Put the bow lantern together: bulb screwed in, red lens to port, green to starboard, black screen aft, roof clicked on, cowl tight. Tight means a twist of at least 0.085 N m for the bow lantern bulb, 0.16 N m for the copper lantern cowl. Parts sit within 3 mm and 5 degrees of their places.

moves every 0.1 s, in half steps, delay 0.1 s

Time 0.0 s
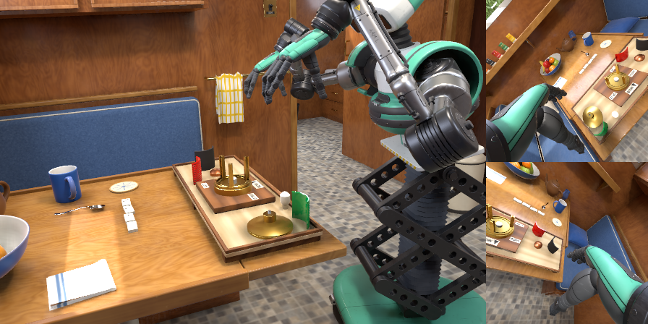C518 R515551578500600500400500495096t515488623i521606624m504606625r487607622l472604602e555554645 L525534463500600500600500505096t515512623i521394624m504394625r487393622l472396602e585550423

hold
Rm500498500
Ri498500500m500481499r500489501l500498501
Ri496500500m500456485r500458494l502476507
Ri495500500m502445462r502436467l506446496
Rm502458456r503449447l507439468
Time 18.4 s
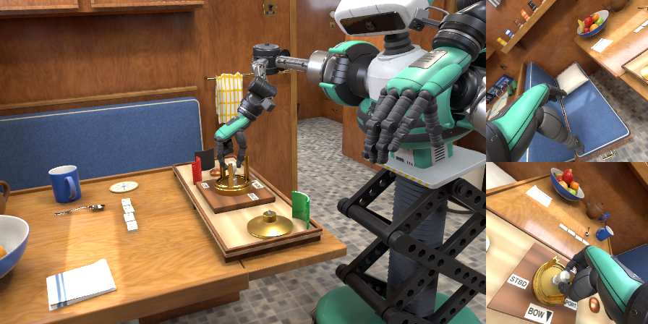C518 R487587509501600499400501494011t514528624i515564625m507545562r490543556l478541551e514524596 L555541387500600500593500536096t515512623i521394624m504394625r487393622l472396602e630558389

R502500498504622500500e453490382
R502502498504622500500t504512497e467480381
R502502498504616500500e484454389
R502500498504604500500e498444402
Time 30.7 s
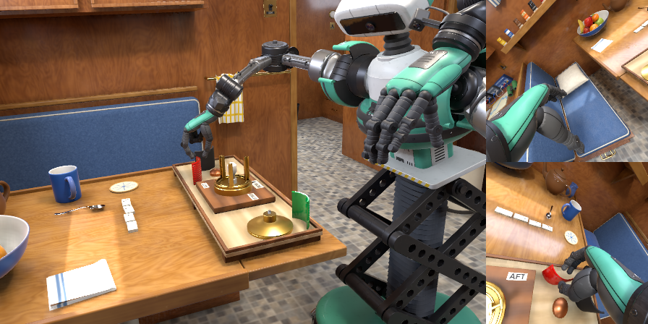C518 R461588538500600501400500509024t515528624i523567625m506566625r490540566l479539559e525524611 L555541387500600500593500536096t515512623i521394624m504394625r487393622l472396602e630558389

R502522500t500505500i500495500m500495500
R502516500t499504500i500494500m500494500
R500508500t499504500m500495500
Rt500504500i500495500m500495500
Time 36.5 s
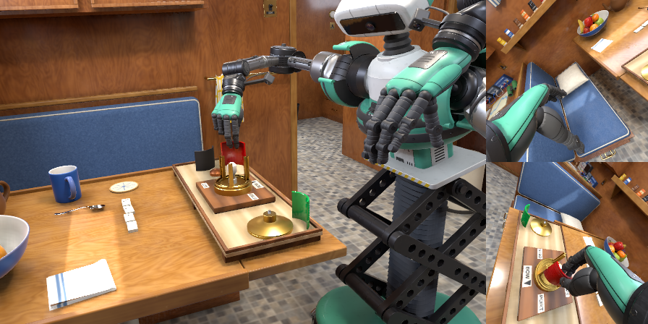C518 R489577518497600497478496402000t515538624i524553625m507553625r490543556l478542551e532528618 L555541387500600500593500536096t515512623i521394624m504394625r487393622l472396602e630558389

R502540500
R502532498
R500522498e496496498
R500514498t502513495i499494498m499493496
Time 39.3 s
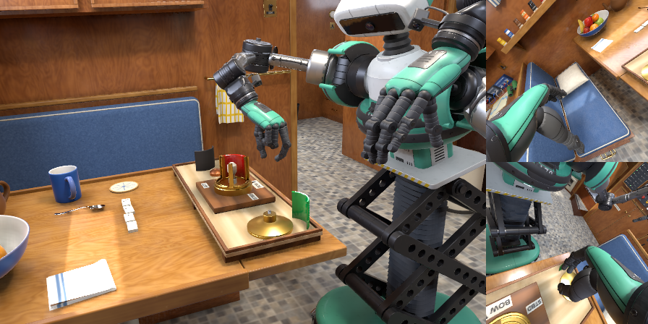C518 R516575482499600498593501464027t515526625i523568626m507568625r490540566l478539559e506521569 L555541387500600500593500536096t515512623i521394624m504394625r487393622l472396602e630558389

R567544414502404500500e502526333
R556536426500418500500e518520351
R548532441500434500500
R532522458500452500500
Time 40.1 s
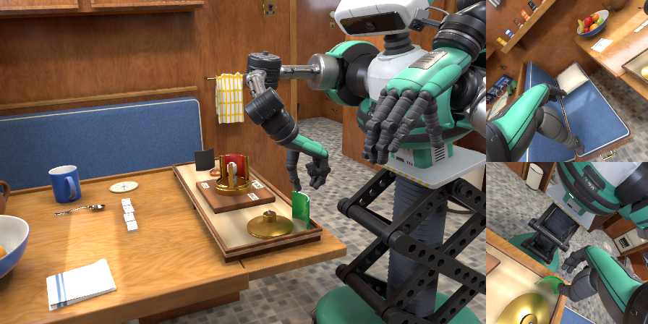C518 R531585462500600500593500537027t515526625i523568626m507568625r490540566l478539559e511528531 L555541387500600500593500536096t515512623i521394624m504394625r487393622l472396602e630558389

hold
R500504500
R500510500
R500518500
R500524500t500505500i500496500m500497500
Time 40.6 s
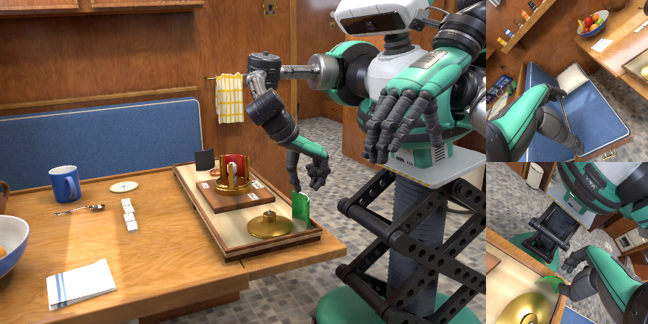C518 R531587462500600500593501537027t515526625i523568626m507568625r490540566l478539559e511529531 L555541387500600500593500536096t515512623i521394624m504394625r487393622l472396602e630558389

R500526500t500507500i500494500m500495500
R500526500i500494500e500508498
R500520500t500506500i500494500m500495500e500504498
R500512500t500505500i500494500m500495500e500504500
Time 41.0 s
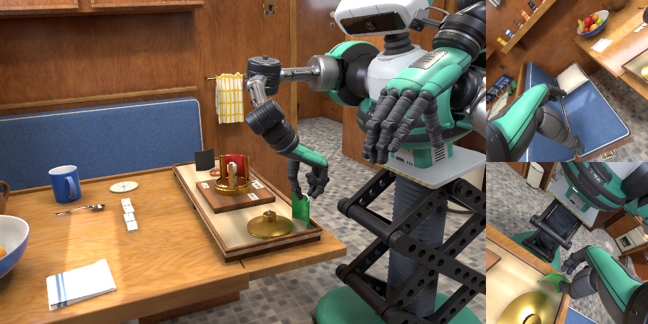C518 R530592462500600500593500537015t515532625i524562626m507564625r490540566l478539559e511531530 L555541387500600500593500536096t515512623i521394624m504394625r487393622l472396602e630558389

R500504502t500505500i500494500m500495500e500502502
Rt500505500i500494500m500495500e500500502
Rt500505500i500494500m500495500
Rt500505500i500495500m500495500
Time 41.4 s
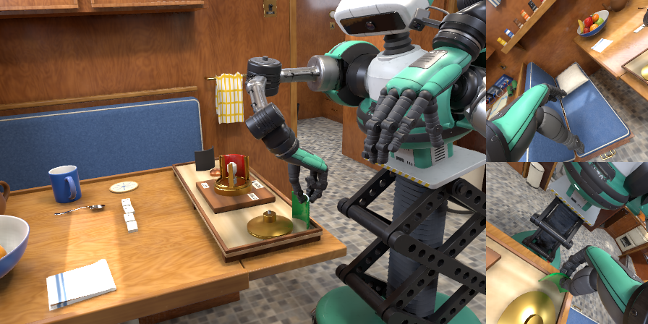C518 R530593462500600499593501537004t515537625i524556626m507558625r490540566l478539559e511531531 L555541387500600500593500536096t515512623i521394624m504394625r487393622l472396602e630558389

R500500500t500501499i500498499m499494500
Rt501506498i499495498m499498499
R500500500t501513496i498492497m499496497r500500498l501500499
R500492500t503521492i498493497m500495496r500500497l501500497
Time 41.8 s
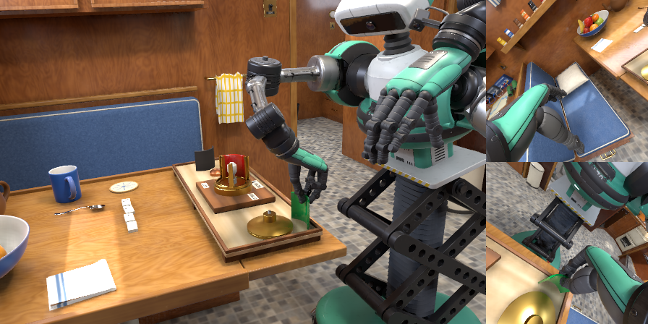C518 R530593462500600500593501537000t514537625i524551626m506554626r490540566l478539559e511531531 L555541387500600500593500536096t515512623i521394624m504394625r487393622l472396602e630558389

R500480500t504522491m500493496
R500464500r500500497
R500452500t505520493m499492496r500500497l501500498
R500454500l501501498e500478504
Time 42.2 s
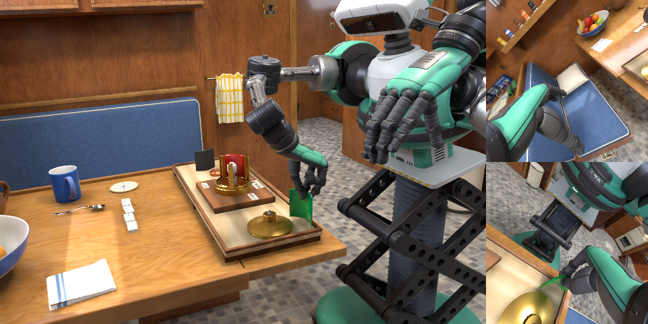C518 R530588462500600499593501537000t513539624i523550625m507555625r490540562l479539556e511529531 L555541387500600500593500536096t515512623i521394624m504394625r487393622l472396602e630558389

R500466502r500500497l500501498e502478500
R500482500l500500498
Rr499500497l500500498
R502498500
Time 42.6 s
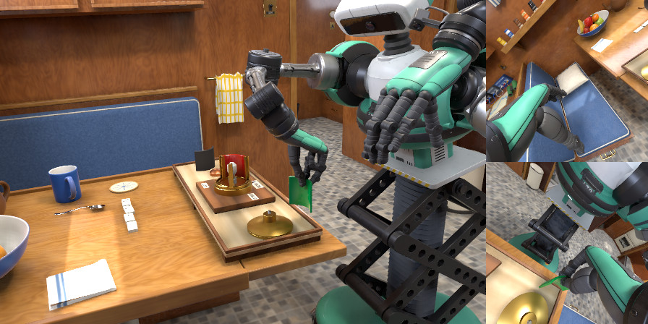C518 R530582462499600499593501537000t513539625i523550625m506555625r491540559l479540554e511526531 L555541387500600500593500536096t515512623i521394624m504394625r487393622l472396602e630558389

hold
Rr500501499l500501499
hold
R496496504500504500500
R491490511500510500500t506520492r500501499l500501499
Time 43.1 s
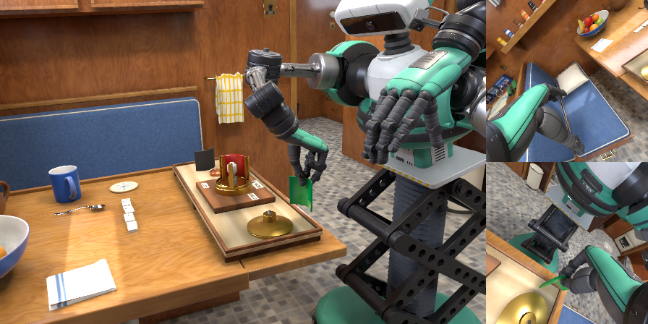C518 R530582462500600500593501537000t513539625i523550625m506555625r490541557l478541552e511526531 L555541387500600500593500536096t515512623i521394624m504394625r487393622l472396602e630558389

R482482522500518498500
R475472531500526498500
R464460542500538500500i499495498r500502499
R455448551500550500500e482472592
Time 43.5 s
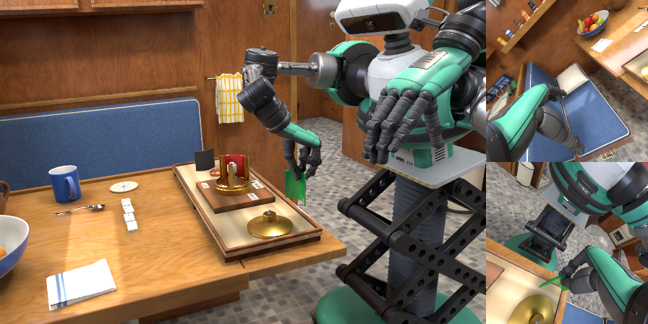C518 R527579466500600500597500525000t513539625i523550625m506555625r490542556l478542551e509525538 L555541387500600500593500536096t515512623i521394624m504394625r487393622l472396602e630558389

R448446560500558498500e487468606
R443448566500564498500
R437458571502568500500
R435468573502570500500e511488618
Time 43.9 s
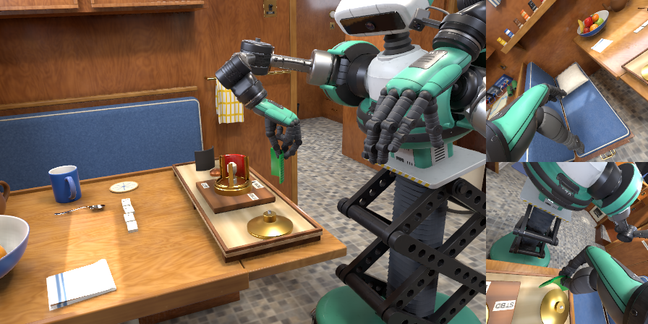C518 R515567480500600499598500480000t514539625i524550625m506555625r490543556l478542551e506519565 L555541387500600500593500536096t515512623i521394624m504394625r487393622l472396602e630558389

R433480573502570498500e518494613
R435490569500568498500e525496606
R442500562500562500500
R451502553502552500500
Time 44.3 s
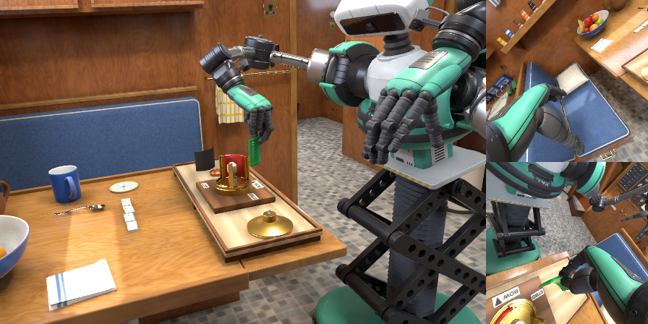C518 R502564494501600500577499436000t514539625i524550625m507555625r490543556l478542551e511518586 L555541387500600500593500536096t515512623i521394624m504394625r487393622l472396602e630558389

R464504540502540500500
R475504527502528500500
R484502516500516500500
hold
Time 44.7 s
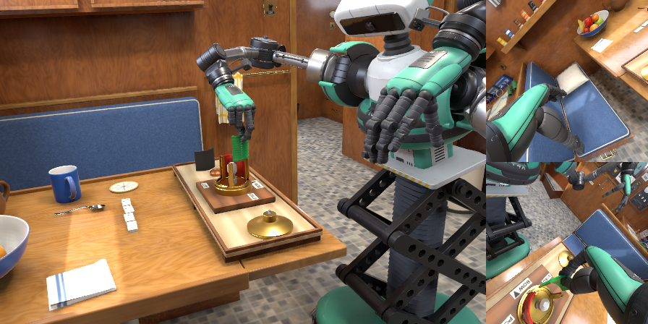C518 R496565501501600500559499419000t514539625i524550625m507555625r490543556l478542551e514519593 L555541387500600500593500536096t515512623i521394624m504394625r487393622l472396602e630558389

hold
hold
R502500500500496502500t507521492m499491496
R502502502498496502500
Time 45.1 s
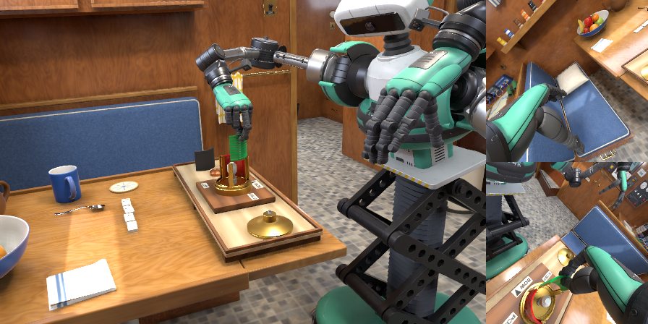C518 R495565502501600500557499418000t514539625i524550625m506555625r490543556l478542551e514519594 L555541387500600500593500536096t515512623i521394624m504394625r487393622l472396602e630558389

R502506502498496502500
R500510502
R500512502
R500512500
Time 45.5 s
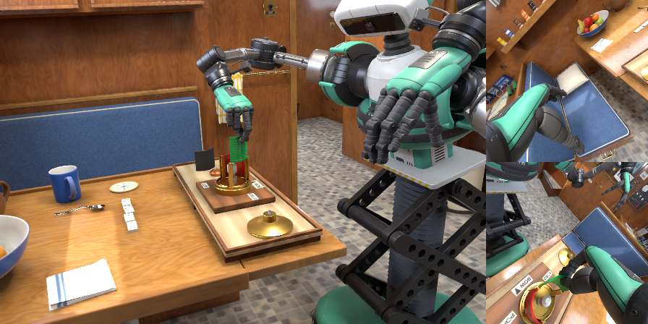C518 R495567503500600499559499419000t514539625i524550626m506554625r490543556l478542551e514520595 L555541387500600500593500536096t515512623i521394624m504394625r487393622l472396602e630558389

R502510500
R502510500
R500508500
hold
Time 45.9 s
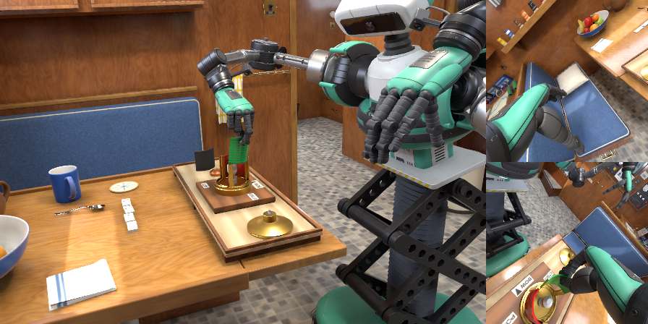C518 R496568502500600499559499419000t515539625i524551626m506553625r490543556l478542551e514521595 L555541387500600500593500536096t515512623i521394624m504394625r487393622l472396602e630558389

hold
Rt504521492m499494497
hold
R498498500
R498494498
R498488498
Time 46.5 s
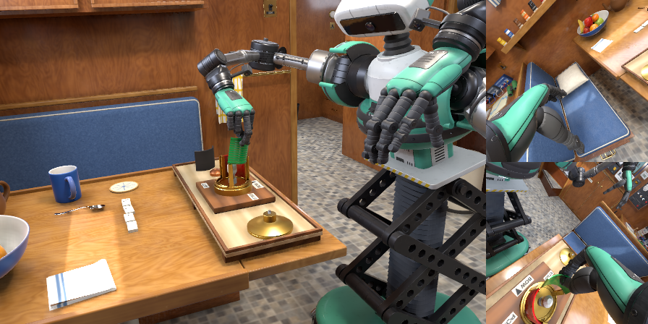C518 R495568502500600499559499419000t515539625i524551626m505553625r490543556l478542551e514521595 L555541387500600500593500536096t515512623i521394624m504394625r487393622l472396602e630558389

R500484500e502486498
R500486502e502488498
R502490500
Rt503521492
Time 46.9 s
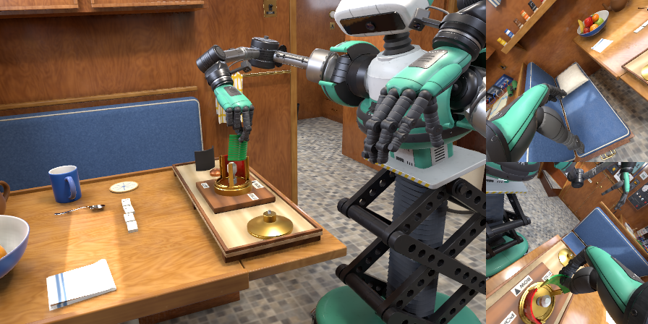C518 R495566502500600499559499419000t515539625i524551626m505554625r490543556l478542551e515519594 L555541387500600500593500536096t515512623i521394624m504394625r487393622l472396602e630558389

R500498500
hold
hold
R500498500502496496500
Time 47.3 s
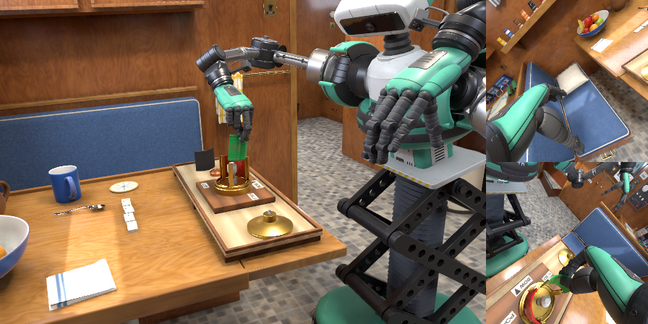C518 R495566502500600499559499419000t515539625i524551626m505554625r490543556l478542551e514519594 L555541387500600500593500536096t515512623i521394624m504394625r487393622l472396602e630558389

R500496500503490492500
R500498500507486487500
R500498500509484487500
R500500500507488489500
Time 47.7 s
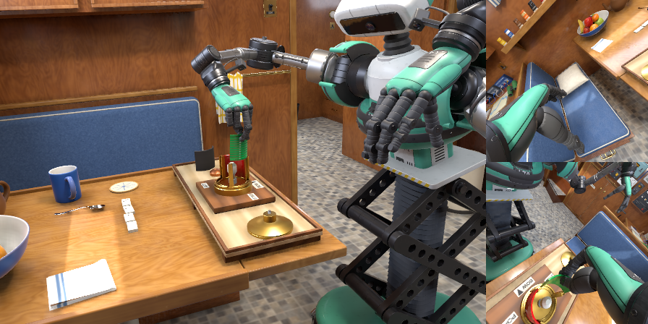C518 R495565503507600503564498423000t515539625i524551626m505554625r490543556l478542551e513519591 L555541387500600500593500536096t515512623i521394624m504394625r487393622l472396602e630558389

R500498500503492494500
R500500502502496496500
hold
R500500500
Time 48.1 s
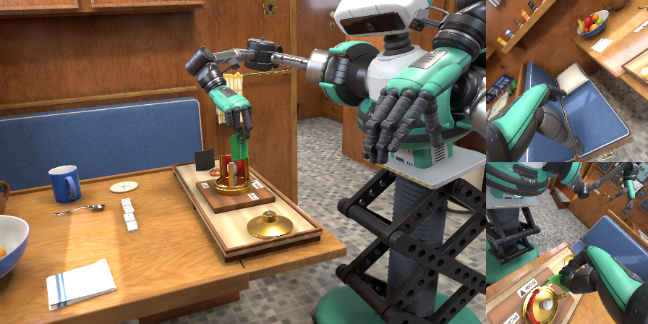C518 R495565503511599505568496427000t515539625i524551626m505554625r490543556l478542551e511520587 L555541387500600500593500536096t515512623i521394624m504394625r487393622l472396602e630558389

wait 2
R500500498
R500504498502498502500
R500508498
R500510500500498500500
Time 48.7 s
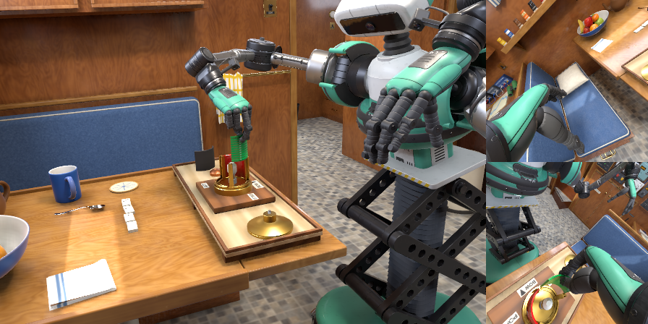C518 R495566502510599506569498427000t515539625i524551626m505554625r490543556l478542551e511520587 L555541387500600500593500536096t515512623i521394624m504394625r487393622l472396602e630558389

R500510500t502521492i498493497
R500510500
R500510500
R500510500
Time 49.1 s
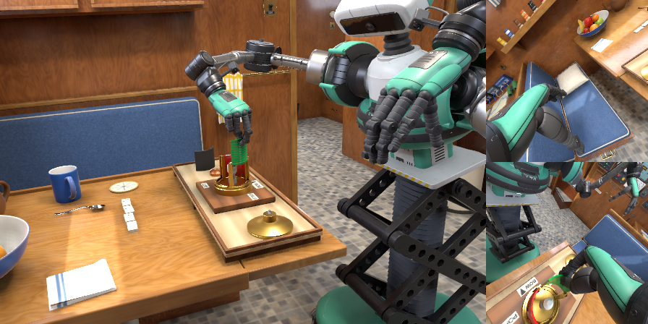C518 R495568502510599506569497428000t514539625i524551626m505554625r490543556l478542551e510521586 L555541387500600500593500536096t515512623i521394624m504394625r487393622l472396602e630558389

hold
hold
hold
R500504500
R500514500
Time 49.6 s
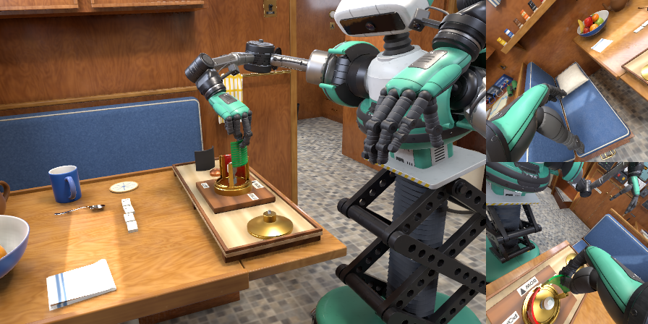C518 R495569502511599506569497428000t514539625i524551626m505554625r490543556l478542551e510521587 L555541387500600500593500536096t515512623i521394624m504394625r487393622l472396602e630558389

R500528500e498506498
R500538500e498508498
R500544500e498508498
R500546502e498512500
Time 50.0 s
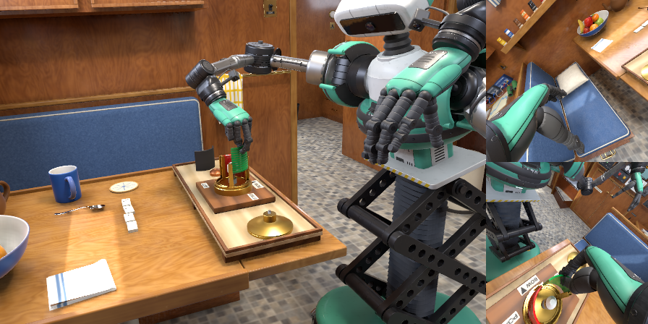C518 R495574502511599506569497428000t514539625i524551626m505554625r490543556l478542551e510523586 L555541387500600500593500536096t515512623i521394624m504394625r487393622l472396602e630558389

R502540502e498516502
R500530500
R500518500
R500512500t502516494i499497499m500495497
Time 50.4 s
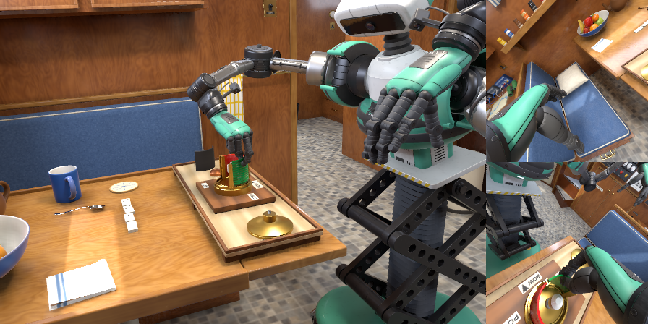C518 R495582502511599506569497428000t514539625i524551626m505554625r490543556l478542551e510525586 L555541387500600500593500536096t515512623i521394624m504394625r487393622l472396602e630558389

R500506500t501505498i500498499m500498499
R500504502t500499500i500501500m500501500
Rt500499500i500501500m500501500
R500502502t500499500i500503501m500502500
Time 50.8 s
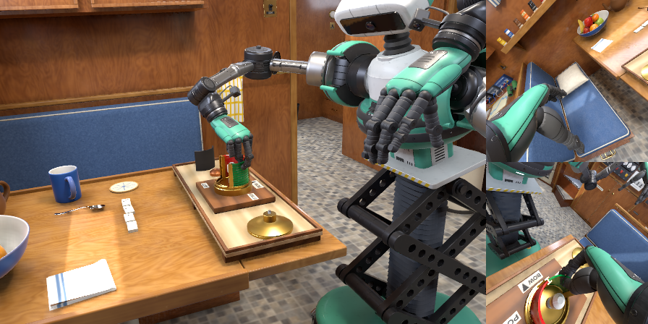C518 R495584502510599506569497428000t514537625i524551626m505555625r490543556l478542551e509526586 L555541387500600500593500536096t515512623i521394624m504394625r487393622l472396602e630558389

Rt500498500i501507502m500503500
Rt500495499i500508500m500506500r500499501l500499501
Rt501494499i499511500m500508500r500499502l500500503
R502498500i499506498m501505500r500498506l501498505
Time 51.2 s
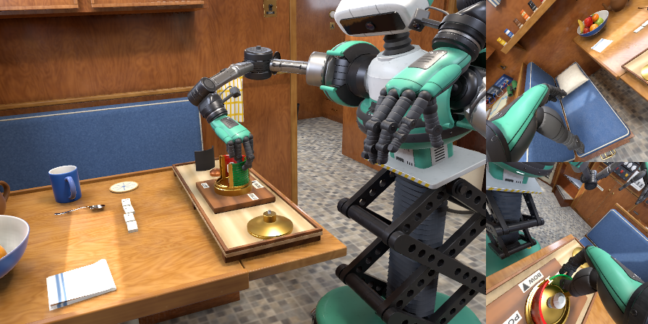C518 R495585502510599506569497428009t514534625i524557627m505560625r490543556l478541551e509526586 L555541387500600500593500536096t515512623i521394624m504394625r487393622l472396602e630558389

Rt501498500i500504499m501501500r500499504l500499503
Rr500497504l501498505
R500492500r500499505
R500486500l501499503
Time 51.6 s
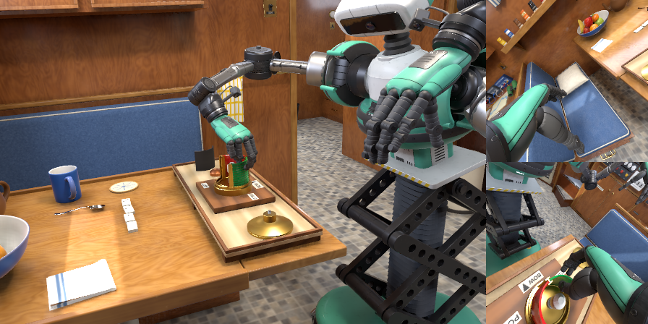C518 R495585502510599506569497428016t515531624i523562625m506562625r490540562l478539557e510526586 L555541387500600500593500536096t515512623i521394624m504394625r487393622l472396602e630558389

R498474502l500500502
R495466511500500502500
R485460530r500500501
R475460551498500502500t500497500i500503500m500503500e515484531
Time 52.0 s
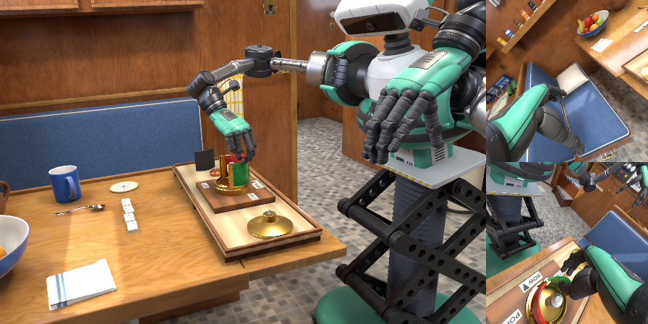C518 R494578505509599506569498428016t515531624i523562625m506562625r490540566l478539560e511525588 L555541387500600500593500536096t515512623i521394624m504394625r487393622l472396602e630558389

R462466574498500502500t500495500i500506500m500506500
R454474593498500504500i500505500
R447486610497500506500
R444498621497500506500e532508555
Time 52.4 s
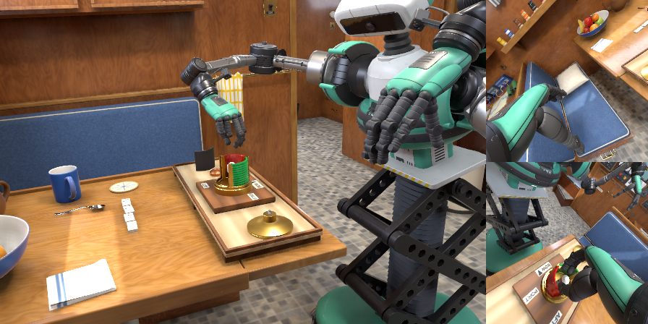C518 R485573523506600504569498428026t515526624i524567625m506568625r490540566l478539560e516525598 L555541387500600500593500536096t515512623i521394624m504394625r487393622l472396602e630558389

R441508623499500506500e529510545
R441516621498500504500e524508534
R444528615498500504500
R449536606499500506500
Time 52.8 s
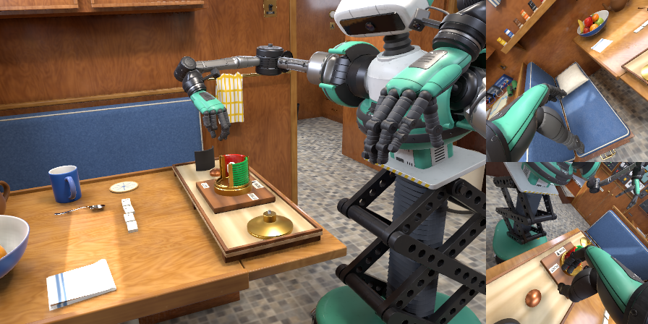C518 R474575544503600501569499427026t515526624i524568625m506568625r490540566l478539560e520526605 L555541387500600500593500536096t515512623i521394624m504394625r487393622l472396602e630558389

R457542589
R465540572498500504500
R477532551
R485522534
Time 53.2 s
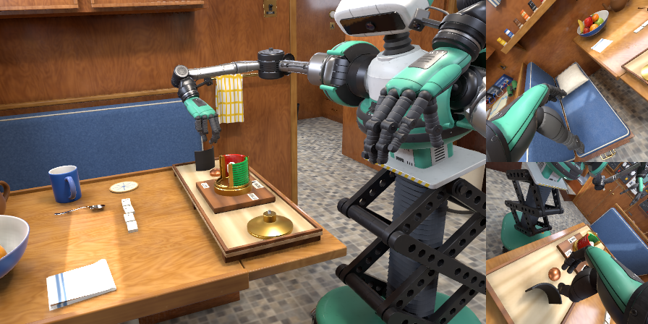C518 R466583563500600499568499427026t515526624i524568625m506568625r490540566l478539560e522530608 L555541387500600500593500536096t515512623i521394624m504394625r487393622l472396602e630558389

R494510515
hold
hold
R500500500500500502500
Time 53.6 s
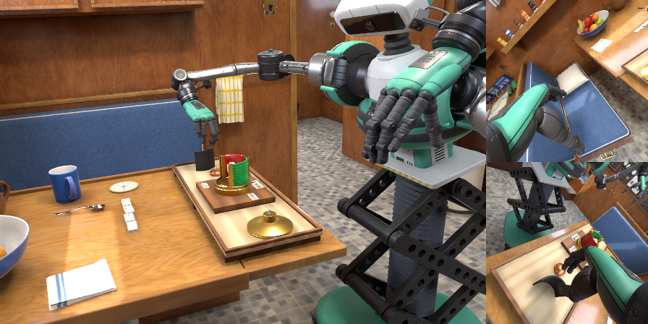C518 R465585565500600500568500427026t515526624i524568625m506568625r490540566l478539560e522531608 L555541387500600500593500536096t515512623i521394624m504394625r487393622l472396602e630558389

R500500500
hold
hold
R502504498
R502510498
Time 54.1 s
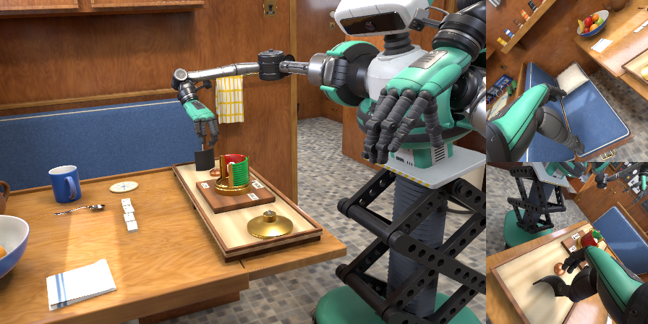C518 R465585565499600500568500427026t515526624i524568625m506568625r490540566l478539560e522531608 L555541387500600500593500536096t515512623i521394624m504394625r487393622l472396602e630558389

R502518498
R500524498t500503500i500497500m500498500
R500528500t500505500i500495500m500496500
R500526500t500505500i500495500m500496500e496502496
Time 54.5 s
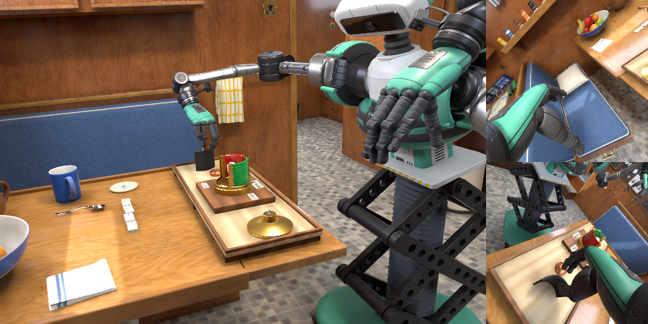C518 R465588564499600500569500427026t515527624i524567625m506568625r490540566l478539560e522532608 L555541387500600500593500536096t515512623i521394624m504394625r487393622l472396602e630558389

R500520500t500505500i500495500m500496500e496498496
R500514500t500504500i500495500m500496500
Rt500504500i500495500m500496500
Rt500504500i500494500m500496500
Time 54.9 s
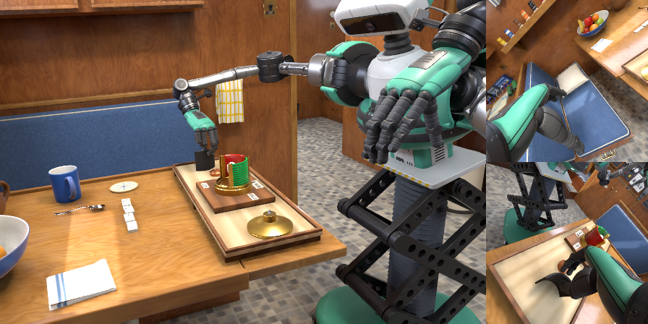C518 R465593564499600500569500427014t515533624i524561626m506562625r490540566l478539560e521532608 L555541387500600500593500536096t515512623i521394624m504394625r487393622l472396602e630558389

Rt500504500i500494500m500496500
Rt500504500i500494500m500496500
Rt500504500i500495500m500495500
Ri500498499m500495500
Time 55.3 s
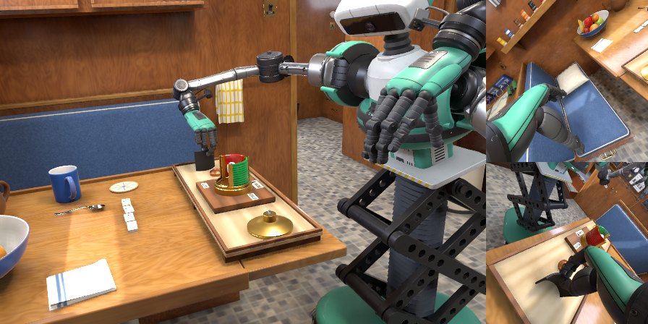C518 R465593564499600500568500427003t515537625i524554626m506557625r490540566l478539560e521532608 L555541387500600500593500536096t515512623i521394624m504394625r487393622l472396602e630558389

Rt500499500m500495500
R500492502t500504499i499496499m500499500
R500480502t501511496i499493498m500497498r500500498l500500498
R502462500t502518493i498491497m500496496r500500497l501500497
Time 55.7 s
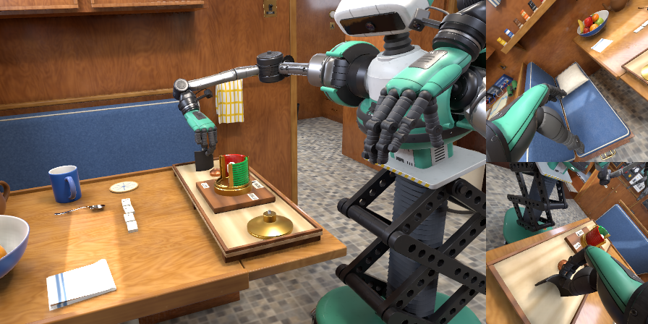C518 R465593564499600500569500427001t515537625i524553626m506553626r490540566l478539560e521532608 L555541387500600500593500536096t515512623i521394624m504394625r487393622l472396602e630558389

R502450498t502519493i497491497m499493496
R502452498r500500497l501501497
R500464498i497490496r500500497
R500480500l500500498
